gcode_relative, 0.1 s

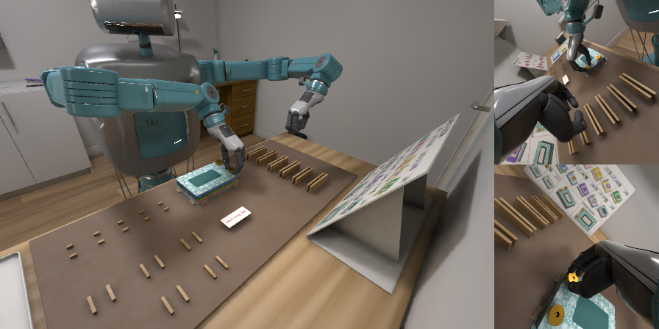R 493 48 862, 0 1 -100, 100 0 0, 14, tips 9 31 123, 24 58 125, 6 62 125. L 572 258 942, 0 0 -100, -1 100 0, 2, tips 18 -35 106, 18 -59 108, 6 -44 74. Base. Camera 932 -350 1230, -59 62 -52, 71 70 4

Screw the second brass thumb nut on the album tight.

T1 G91 G1 X0.0 Y-0.3 Z-0.3 A-0.2 B-0.1 C-0.8 S0.5
T1 M100 (thumb) 1.5 0.1 -0.1
